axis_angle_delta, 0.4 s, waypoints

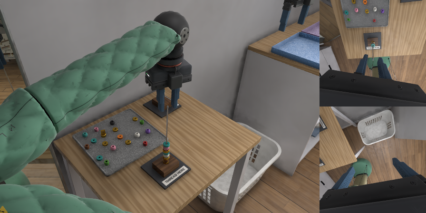R 594 -441 363, 0 0 -100, 0 -100 0, 110. L 575 143 267, 0 0 -100, -21 -98 0, 29. Base. Camera 106 528 712, 64 -49 -60, -60 -80 1

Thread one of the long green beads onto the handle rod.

right position: 0.0 0.0 0.0
left position: 3.2 2.1 2.3; rotation: 0.09 0.01 1.00 1.0; gripper: 3.2
base: 0.0 0.0 0.0
